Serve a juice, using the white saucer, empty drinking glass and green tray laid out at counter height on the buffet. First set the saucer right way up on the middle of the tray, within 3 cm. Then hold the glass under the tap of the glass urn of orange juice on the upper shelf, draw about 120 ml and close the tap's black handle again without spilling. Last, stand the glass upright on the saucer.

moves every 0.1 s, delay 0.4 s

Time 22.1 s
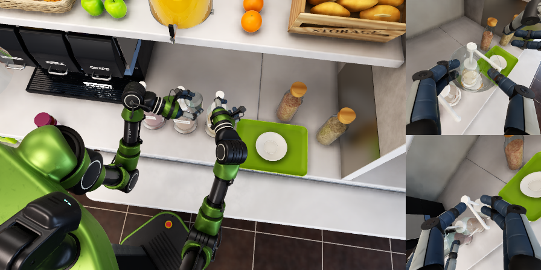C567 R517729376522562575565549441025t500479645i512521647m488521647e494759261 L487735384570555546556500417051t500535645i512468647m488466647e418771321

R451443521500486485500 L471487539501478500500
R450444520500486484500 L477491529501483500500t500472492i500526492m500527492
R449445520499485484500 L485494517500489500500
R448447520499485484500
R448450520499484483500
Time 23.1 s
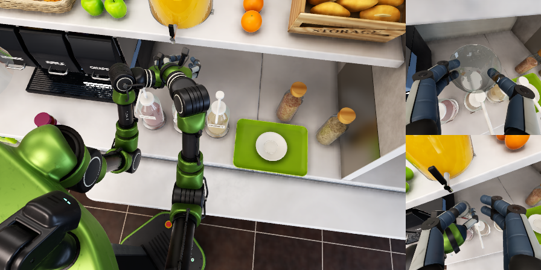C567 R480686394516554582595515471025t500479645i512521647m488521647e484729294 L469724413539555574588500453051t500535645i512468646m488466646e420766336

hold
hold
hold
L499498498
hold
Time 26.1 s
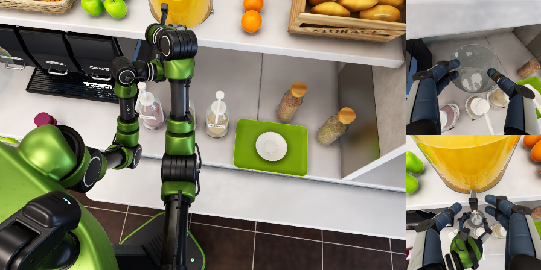C567 R470680418511564576599500486042t500470645i512529647m488529647e480700306 L470723420539555574588500453051t500535645i512468646m488466646e421764340

hold
Rt500505500i500495500m500494500
hold
Ri500495500m500494500
Rt500505500i500495500m500494500
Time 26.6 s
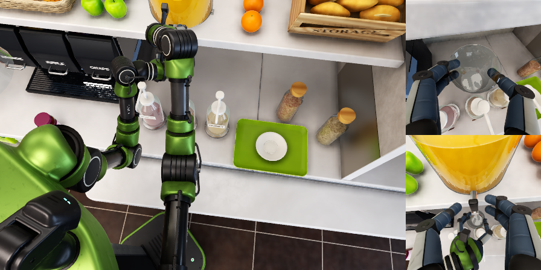C567 R470681419511564576599500486042t500470645i512529647m488529647e480700306 L470723420539555574588500453051t500535645i512468646m488466646e421764341

Rt500505500i500495500m500494500
Ri500495500m500494500
Rt500505500i500495500m500494500
Rt500504500i500495500m500494500
Rt500504500i500495500m500494500
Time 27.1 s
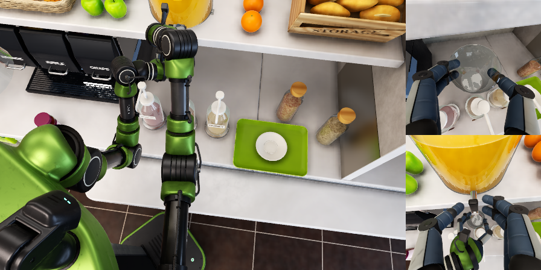C567 R470681419511564576599500486031t500475645i512523647m488522647e480700306 L470723420539555574588500453051t500535645i512468646m488466646e421764341

Rt500504500i500495500m500494499
Rt500504500i500495500m500499499
Rt500504500i500498500
Rt500503499i500497499m500496499
Rt500508496i500492497m500490497
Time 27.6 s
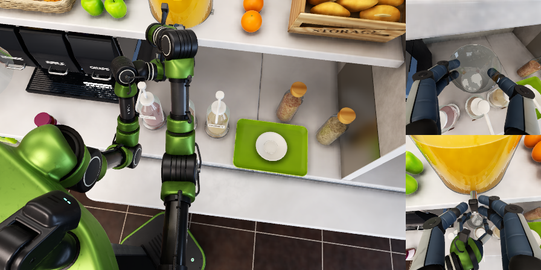C567 R470681419511564576599500486017t500482645i512516647m488514647e480700306 L470723420539555574588500453051t500535645i512468646m488466646e421764341

Rt500513494i500487495m500486495
Rt500513494i500487495m500486495
Rt500514494i500487495m500487495
Rm500487495
Ri500487494
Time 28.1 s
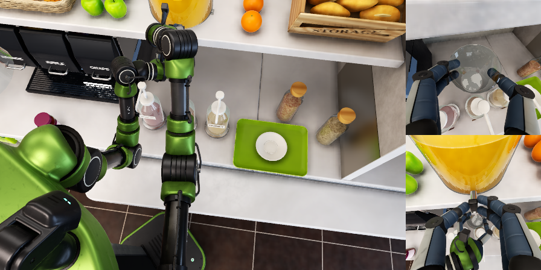C567 R470681419511564576599500486012t500485645i512515647m488513647e480700306 L470723420539555574588500453051t500535645i512468646m488466646e421764341

hold
hold
R499500495505500500500
R498500493510500499500
R498502489516500498500
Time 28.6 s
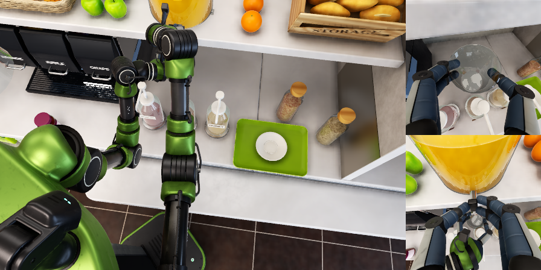C567 R470681419511564576599500486010t500486645i512513647m488511646e480700306 L470723420539555574588500453051t500535645i512468646m488466646e421764341

R497503487520500497500
R497505486523500496500
R497506486524500496500t500515493i500487494m500490496
R497506487522499497500
R498506488519499497500
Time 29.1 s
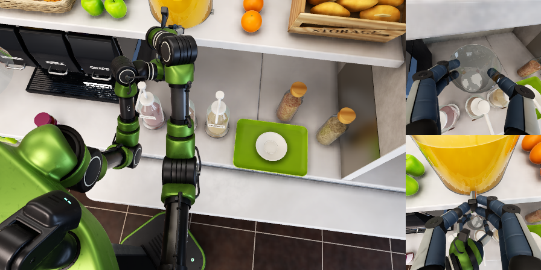C567 R470681418512558581599500485009t500486645i512513646m488510646e479706305 L470723420539555574588500453051t500535645i512468646m488466646e421764341

hold
R499502493507500499500
R499500495
hold
hold
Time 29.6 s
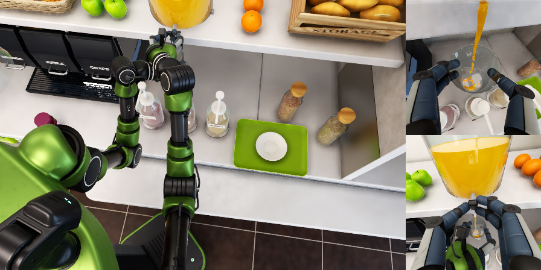C567 R469683414514532594599500486009t500486644i512513646m488510646e478725297 L470723420539555574588500453051t500535645i512468646m488466646e421764341

hold
hold
hold
hold
hold
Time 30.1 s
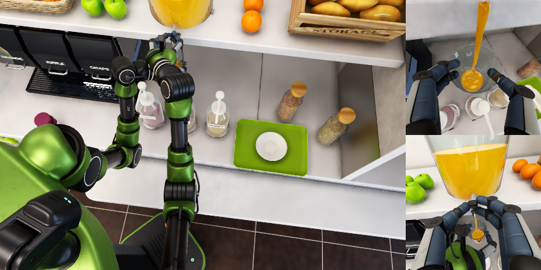C567 R469684413514526595599500485009t500486644i512513646m488510646e478729294 L470723420539555574588500453051t500535645i512468646m488466646e421764341

hold
Lt500472493i500527491m500528491
hold
hold
hold
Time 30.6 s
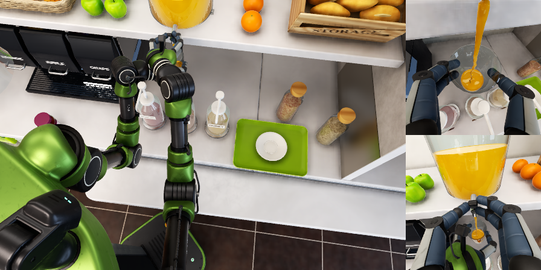C567 R469684413514526596599500485009t500486644i512513646m488510646e478729294 L470723420539555574588500453051t500535645i512468646m488466646e421764340

Li500524492m500526492
hold
hold
hold
hold
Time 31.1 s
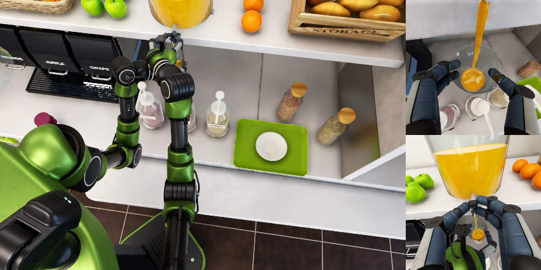C567 R469684413514526596599500485009t500486644i512513646m488510646e478729294 L470723420539555574588500453051t500536645i512469646m488467646e421764340

hold
hold
hold
hold
hold
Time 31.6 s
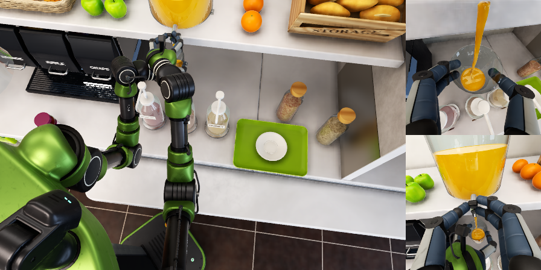C567 R469684413514526596599500485009t500486644i512513646m488510646e478729294 L470723420539555574588500453051t500536645i512469646m488467646e421764340

hold
hold
hold
hold
hold
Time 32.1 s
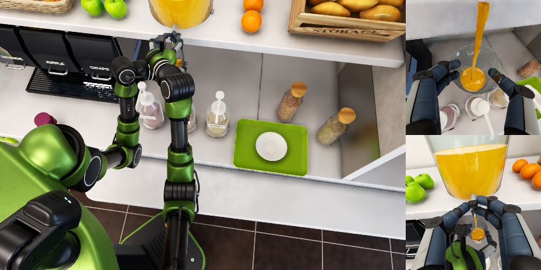C567 R469684413514526596599500485009t500486644i512513646m488510646e478729294 L470723420539555574588500453051t500536645i512469646m488467646e421764340

hold
hold
hold
hold
hold
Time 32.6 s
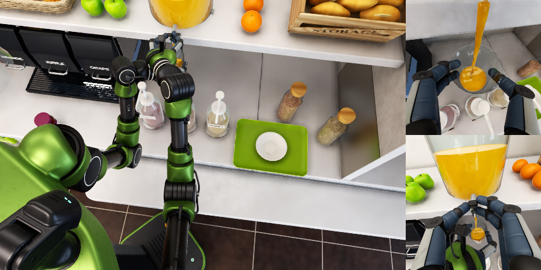C567 R469684413514526596599500485009t500486644i512513646m488510646e478729294 L470723420539555574588500453051t500536645i512469646m488467646e421764340

hold
hold
hold
hold
hold
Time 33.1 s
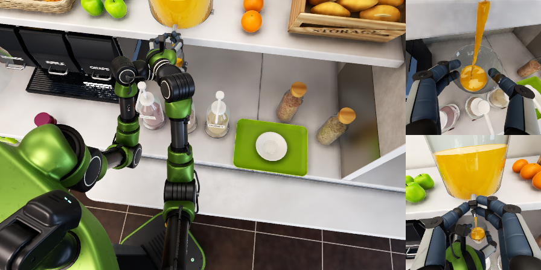C567 R469684413514526596599500485009t500486644i512513646m488510646e478729294 L470723420539555574588500453051t500536645i512469646m488467646e421764340

hold
hold
hold
hold
hold
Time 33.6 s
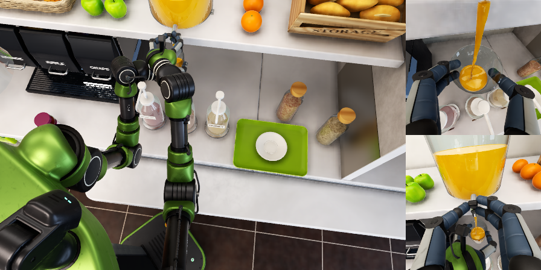C567 R469684413514526596599500485009t500486644i512513646m488510646e478729294 L470723420539555574588500453051t500536645i512469646m488467646e421764340

hold
hold
hold
hold
hold
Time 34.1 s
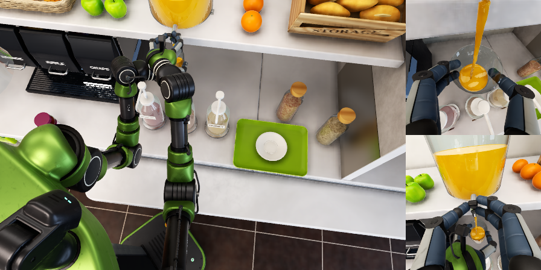C567 R469684413514526596599500485009t500486644i512513646m488510646e478729294 L470723420539555574588500453051t500536645i512469646m488467646e421764340

hold
hold
hold
hold
Lt500470492i500524493
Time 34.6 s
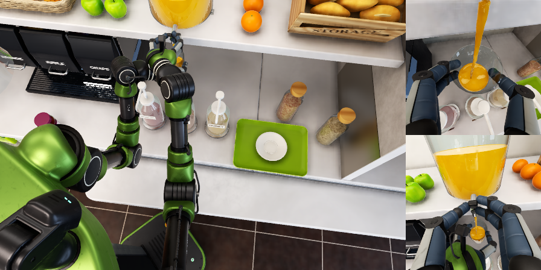C567 R469684413514526596599500485009t500486644i512513646m488510646e478729294 L470723420539555574588500453051t500536645i512469646m488467646e421764340

hold
hold
hold
hold
hold
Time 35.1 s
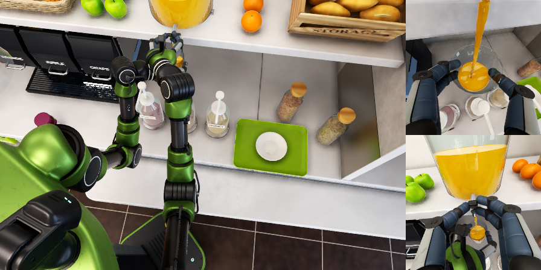C567 R469684413514526596599500485009t500486644i512513646m488510646e478729294 L470723420539555574588500453051t500536645i512469646m488467646e421764340

hold
hold
hold
hold
hold
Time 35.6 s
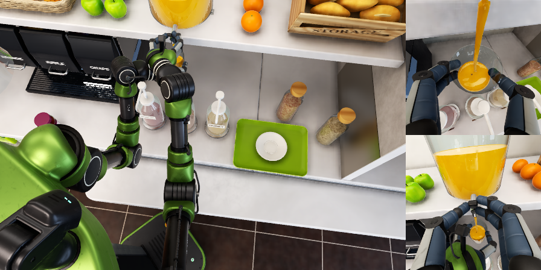C567 R469684413514526596599500485009t500486644i512513646m488510646e478729294 L470723420539555574588500453051t500536645i512469646m488467646e421764340

hold
R499498497499500500500i500486494m500491496
R499496500493499501500
R500493503487499502500
R501491506480499503500
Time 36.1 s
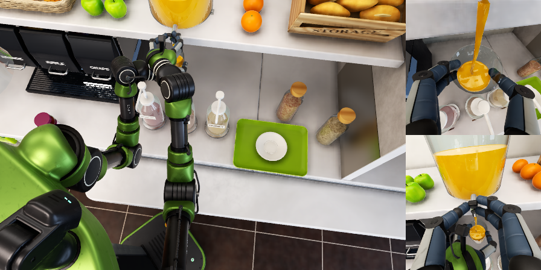C567 R469684413514526596599500485009t500486644i512513646m488510646e478729294 L470723420539555574588500453051t500536645i512469646m488467646e421764340

R501490509476500503500
R501491511474500503500
R501492512474500504500
R501494510477500503500
R501496509480500503500
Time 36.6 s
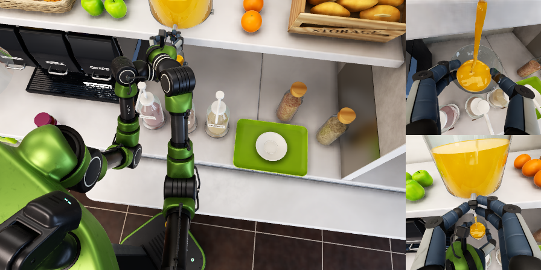C567 R469683414513536592599500486009t500486644i512513646m488510646e478723298 L471723420539555574588501453051t500536645i512469646m488467646e421764340

R501497506485500502500
R500498504490499502500
R500498503495499501500
hold
hold
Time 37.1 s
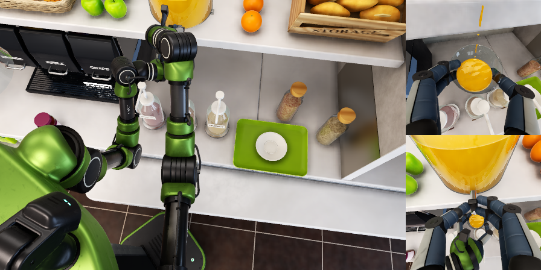C567 R470681418512565575599500485009t500486644i512514646m488510645e479699306 L470723420539555574588500453051t500536645i512469646m488467646e421764340

hold
hold
R499500499500500500500
hold
hold
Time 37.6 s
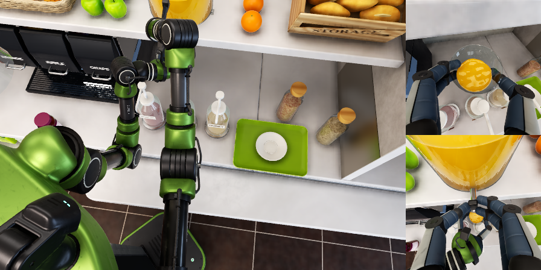C567 R470681419510572569599500486009t500486644i512514646m488510645e480691308 L470723420539555574588500453051t500536645i512469646m488467646e421764341

hold
R499499498500500500500
hold
hold
Ri500485494m500491498
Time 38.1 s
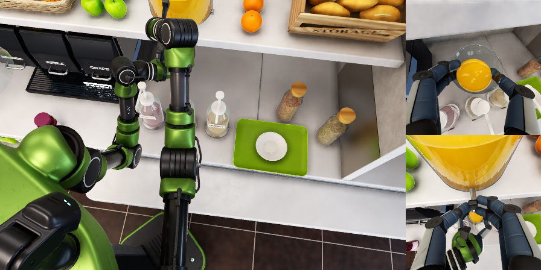C567 R470681419510572568599500485009t500486644i512514646m488510646e480691308 L470723420539555574588500453051t500536645i512469646m488467646e421764341

R499499497500500500500
hold
hold
hold
hold
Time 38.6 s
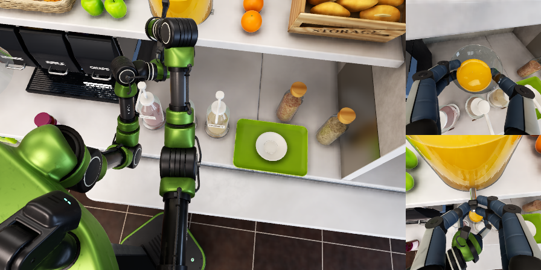C567 R470681419511573568599500485009t500486644i512514646m488510646e480691308 L470723420539555574588500453051t500536645i512469646m488467646e421764341

Rt500508497i500491497m500495498
Rt500501500i500499500m500499500
Rt500499500i500501500m500501500
Rt500497500i500503500m500503500
Rt500496500i500503500m500504500
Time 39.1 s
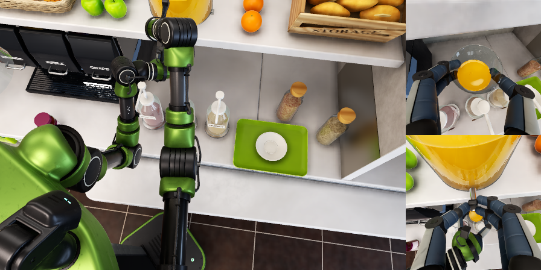C567 R470681419511573567599499484008t500486644i512514646m488510646e479691308 L470723420539555574588500453051t500536645i512469646m488467646e421764340

Rt500492500i500507500m500512500
Rt500487501i500513500m500521500
Ri500511500m500519500
Rm500510500
Rm500502500
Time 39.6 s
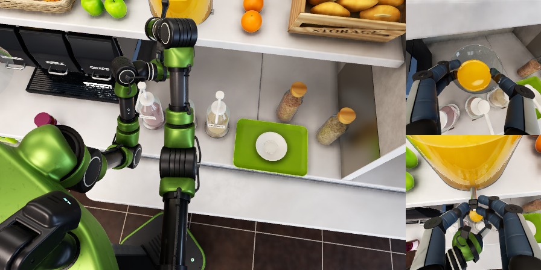C567 R470681418511573568599500485014t500483645i512517647m488512646e480691308 L470723420539555574588500453051t500536645i512469646m488467646e421764340

hold
Rt500499500
R500498496501500500500m500499500
R499496493502499500500
R498494486
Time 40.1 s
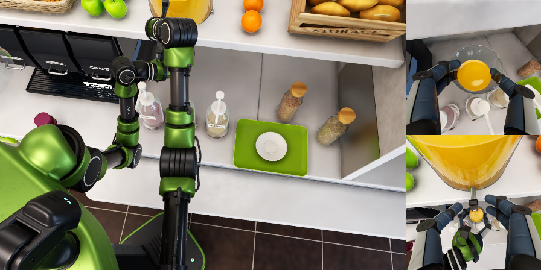C567 R470681419511573568599500485042t500471645i512529647m488531646e480691308 L470723420539555574588500453051t500536645i512469646m488467646e421764340

R497490476
R499487464501500500500 L500498496
R506484452502500499500 L501498492500501500500
R518485444503500498500 L505496487500502500500
R532489440504500498500 L512494481500503500500
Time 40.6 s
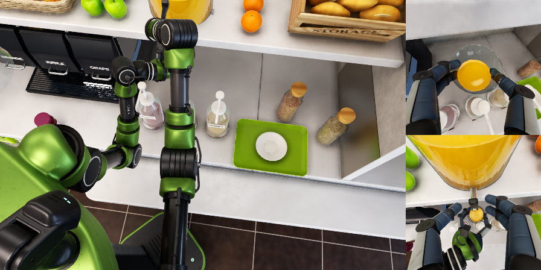C567 R470680418510572569599500485042t500470646i512529647m488529646e480693308 L470723420539555574588500453051t500536645i512469646m488467646e421764340

R544494440505500498500 L524492476500504500500
R550497441505499498500 L537491472501505499500
R554498442506498498500 L548491469501506499500
R554497442506498499500 L555493467501507499500
R553497442507498500500 L558497465501507499500
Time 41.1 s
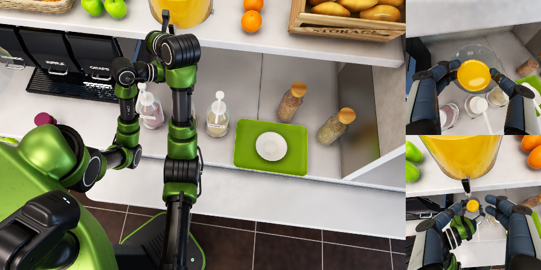C567 R473675401511569571599499486042t500470646i512529647m488529646e482704305 L472723418540555573588500452051t500536645i512469646m488467646e421764340

R551496441508499501500 L559502464501506499500
R549497440509500501500 L559507464501506499500
R548496438510501501500 L558512463501505499500
R548497438510503500500 L557516463500505499500
R547498438509504499500 L556521463500505499500
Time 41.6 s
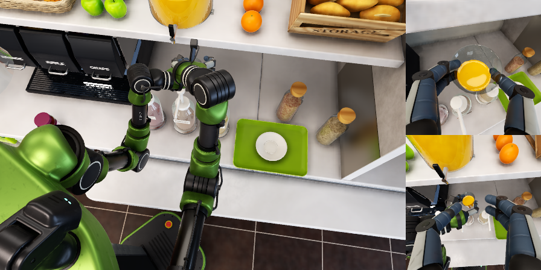C567 R493674380510563577599499488042t500470645i512529647m488529646e496717299 L489721407546554571584500445051t500536645i512469646m488467646e429764337

R547500438509505498500 L555525464
R545501439509506498500 L553530464500504500500
R540502445508506498500 L551533465500504500500
R532502456507505498500 L549536467500504500500
R522501469504504498500 L547540469
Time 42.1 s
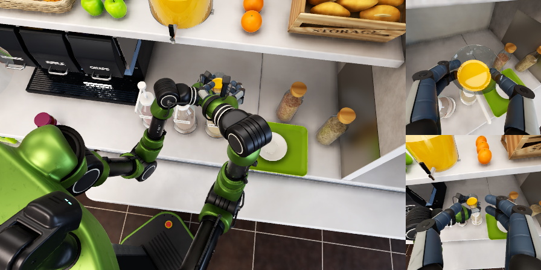C567 R512673358512552584599501486042t500470646i512529647m488529646e513727288 L512726394551553568580500440051t500536645i512469646m488467646e435766329

L546543471500503500500
R504500492501501499500 L544546474500503500500
L543549476499504501500
L541551479
L540552481499503501500
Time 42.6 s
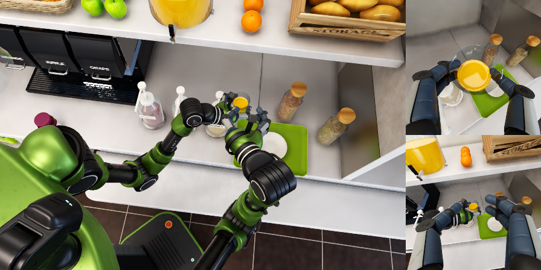C567 R527673339519543588598500479042t500470646i512529647m488529646e525734274 L533739381554553565577500436051t500536645i512469646m488467646e437768320

L539554484499503501500
L538555487499504501500
R499499498 L537557491499504501500
L535559494498504501500
L533560497498504501500
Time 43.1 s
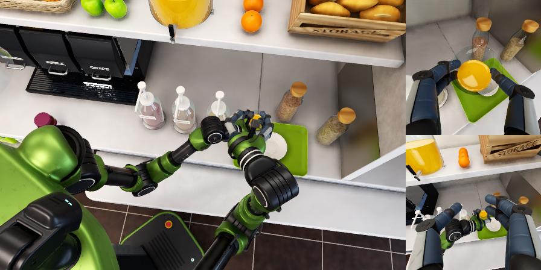C567 R528673337520542589598500478042t500470646i512529647m488529646e526735273 L550758373556555563575500434051t500536645i512469646m488467646e437768315

L532560500498504501500
L529560504498503501500
L527559507498503501500
L522555508498503501500
L517548508498503501500
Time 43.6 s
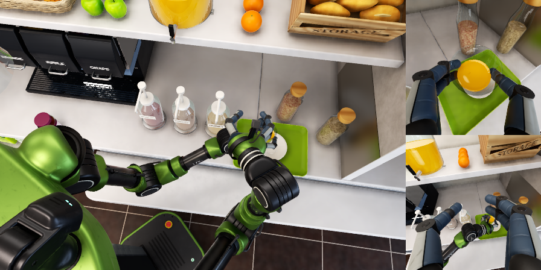C567 R529673337520542589598500478042t500470645i512529647m488529646e526735273 L565781369557557559571501430051t500536645i512470646m488467646e442767315

L511538507499503501500
L506527505
L502517503
L500508501
hold
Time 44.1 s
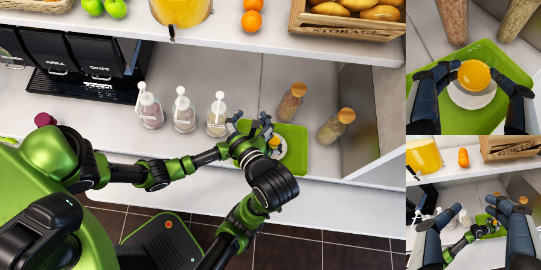C567 R529673337520542589598500478042t500470645i512529647m488529646e526735273 L576804371559559555568500427051t500536645i512470646m488467646e451762319

hold
hold
hold
hold
hold
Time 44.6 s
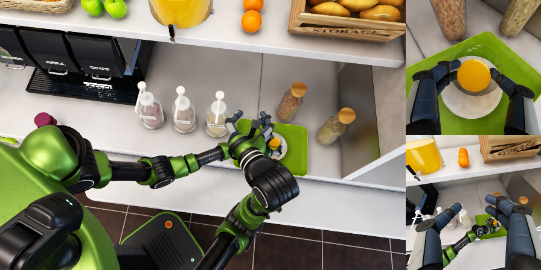C567 R528673337520542589598500478042t500470646i512529647m488529646e526735273 L578811372560560554567500426051t500536645i512470646m488467646e454760321

R498499500 L499498500
hold
hold
hold
hold
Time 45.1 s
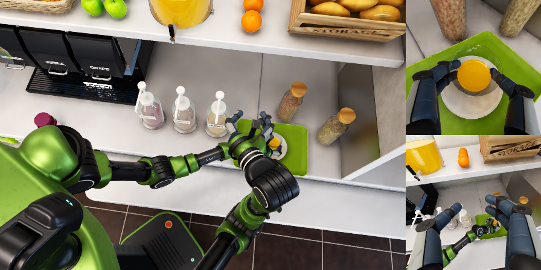C567 R529673337520542589598500478042t500470646i512529647m488529646e526735273 L578812372560560554567500426051t500536645i512470646m488467646e454760321

L499499499499500501500
L499499499498500503500
L498500499496500505500
L498500500496500506500
L498502500496500505500
